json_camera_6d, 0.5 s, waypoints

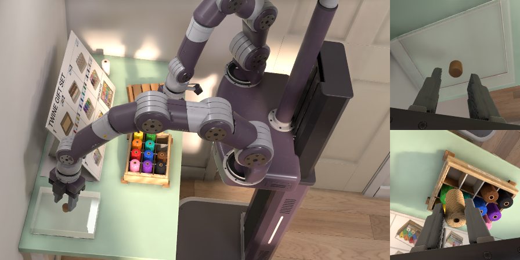R -104 -32 1783, -28 67 69, 54 70 -46, 31. L -387 214 1622, -22 71 67, 84 48 -23, 40. Base. Camera 1522, 13 -62 -77
{"right": {"position": [-0.104, -0.032, 1.783], "rotation": [0.792, -0.245, 0.559, 0.542, 0.704, -0.459], "gripper": 0.031}, "left": {"position": [-0.387, 0.214, 1.622], "rotation": [0.490, -0.518, 0.701, 0.844, 0.482, -0.235], "gripper": 0.040}, "base": [0.000, 0.000, 0.000]}

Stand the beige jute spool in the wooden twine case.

{"right": {"position": [-0.092, 0.003, 1.771], "rotation": [0.684, -0.362, 0.633, 0.682, 0.627, -0.377], "gripper": 0.021}, "left": {"position": [-0.387, 0.214, 1.622], "rotation": [0.490, -0.518, 0.701, 0.844, 0.482, -0.235], "gripper": 0.040}, "base": [0.000, 0.000, 0.000]}
